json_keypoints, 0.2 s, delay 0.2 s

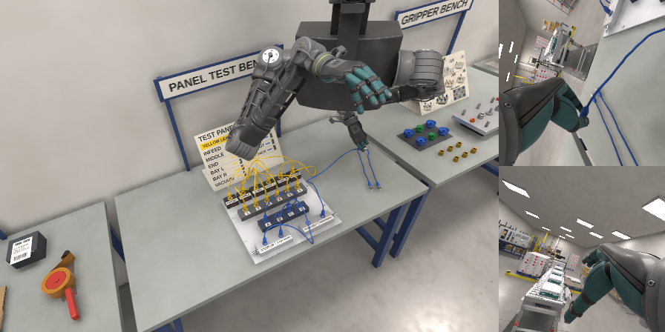R 439 58 738, 47 60 -65, 63 28 72, 96, tips 15 -12 123, 21 106 124, 4 106 125, -13 107 122. L -137 146 144, -14 45 -88, -95 -30 0, 1, tips 15 -36 124, 16 -60 125, 7 -45 63, -10 -43 56. Base. Camera 1067 -33 1109, -70 -24 -68, -25 97 -9
{"right": {"points": [382.3, -13.4, 815.5, 402.7, 41.9, 695.9, 475.7, 74.7, 779.9], "thumb": [15.0, -12.0, 123.1], "index": [21.1, 105.7, 124.2], "middle": [4.0, 106.2, 125.3], "ring": [-12.5, 106.7, 121.6]}, "left": {"points": [-119.8, 91.6, 249.3, -147.1, 143.0, 143.8, -126.8, 149.3, 143.8], "thumb": [15.4, -36.4, 123.7], "index": [15.6, -60.3, 125.1], "middle": [6.7, -45.0, 62.6], "ring": [-10.1, -43.5, 55.7]}, "base": [0.0, 0.0, 0.000]}

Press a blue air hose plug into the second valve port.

{"right": {"points": [382.1, -13.1, 815.2, 402.5, 42.2, 695.7, 475.5, 75.1, 779.7]}, "left": {"points": [-112.1, 54.4, 299.7, -124.6, 92.2, 186.1, -104.7, 93.4, 186.1], "thumb": [18.4, -64.6, 110.7], "index": [20.5, -32.1, 112.1]}, "base": [0.1, 0.0, 0.000]}
